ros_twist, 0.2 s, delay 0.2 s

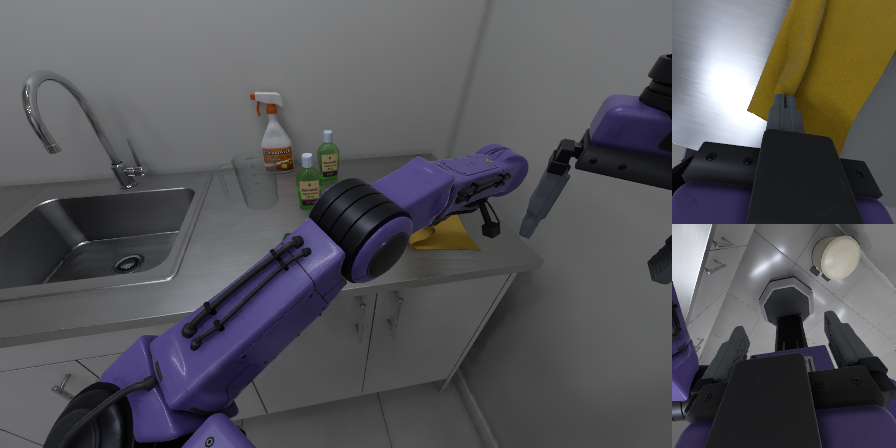R 422 -43 300, 0 0 -100, 0 -100 0, 94. L 689 158 68, 23 44 -87, 79 -61 -10, 2. Camera 120 48 478, 64 45 -63, 58 -82 0

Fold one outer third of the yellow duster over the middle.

right_twist: {linear: {x: 0.000, y: 0.000, z: 0.000}, angular: {x: 0.00, y: 0.00, z: 0.00}}
right_gripper: {position: 0.094}
left_twist: {linear: {x: 0.001, y: -0.011, z: -0.052}, angular: {x: 0.16, y: 0.08, z: 0.00}}
left_gripper: {position: 0.003}
